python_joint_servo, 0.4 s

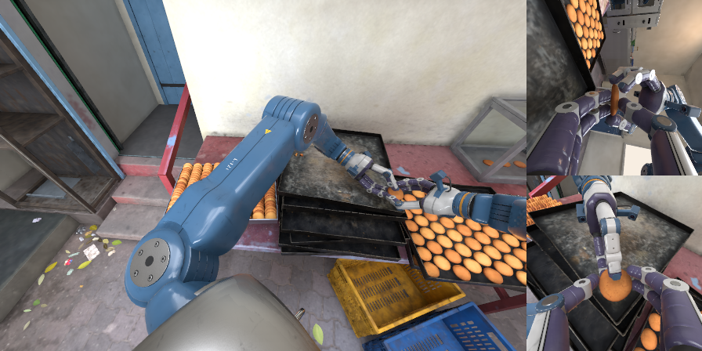R joints 124 -17 71 80 -55 -37, 669 94 993, 16 79 -60, 98 -9 16, 40, tips 0 -29 145, 12 25 146, -12 31 147. L joints 111 13 64 74 -82 43, 669 112 990, 12 -97 -22, -2 -22 98, 6, tips 0 13 146, 12 -11 147, -12 -11 147. Torso joints 705. Camera 130 62 1467, 43 53 -73, 77 -64 -1
right.servo_j([2.166, -0.301, 1.241, 1.399, -0.958, -0.641])
right.gripper.move(0.040)
right.move_thumb(0.000, -0.029, 0.145)
right.move_index(0.012, 0.025, 0.146)
right.move_middle(-0.012, 0.031, 0.147)
left.servo_j([1.936, 0.235, 1.122, 1.290, -1.432, 0.756])
left.gripper.move(0.006)
left.move_thumb(0.000, 0.013, 0.146)
left.move_index(0.012, -0.011, 0.147)
left.move_middle(-0.012, -0.011, 0.147)
torso.move(0.705)

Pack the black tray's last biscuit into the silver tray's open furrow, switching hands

right.gripper.move(0.056)
right.move_thumb(0.000, -0.039, 0.145)
right.move_index(0.012, 0.035, 0.146)
right.move_middle(-0.012, 0.040, 0.147)
left.servo_j([1.935, 0.235, 1.120, 1.290, -1.432, 0.756])
left.gripper.move(0.000)
left.move_thumb(0.000, 0.004, 0.142)
left.move_index(0.012, -0.004, 0.144)
left.move_middle(-0.012, -0.003, 0.144)
